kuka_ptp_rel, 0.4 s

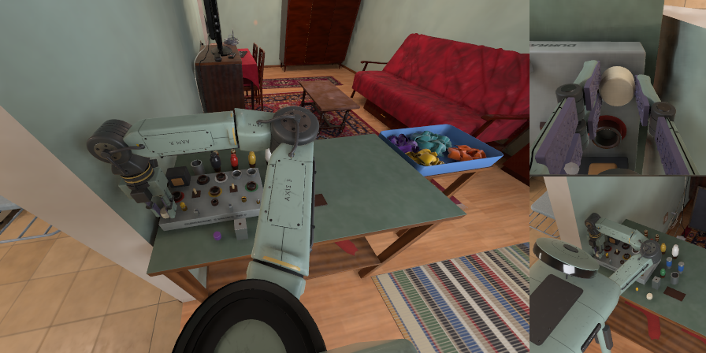R joints 28 106 -83 116 -73 89 89, 588 229 80, 0 0 -100, 0 100 0, 30. Torso joints 620. Base. Camera 236 -14 531, 69 -13 -71, -18 -98 0

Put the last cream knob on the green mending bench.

PTP_REL {A1 0.05, A2 1.64, A3 2.35, A4 -1.44, A5 2.50, A6 1.76, A7 -0.72}
GRIP(23.7)
